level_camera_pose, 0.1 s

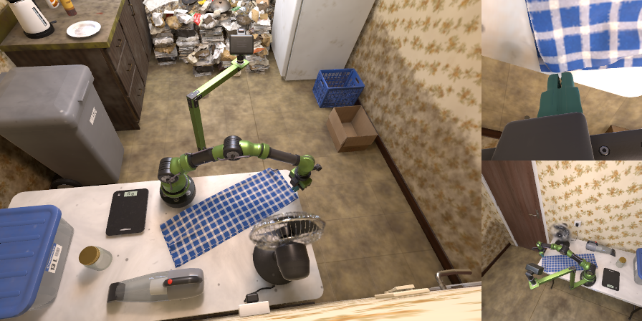R 296 1011 504, 2 100 -2, -58 3 81, 2. Camera 1819, 2 84 55, 100 -3 0
R574753376502600498442503581002

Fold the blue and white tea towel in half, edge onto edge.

R574756376502600498440503580000
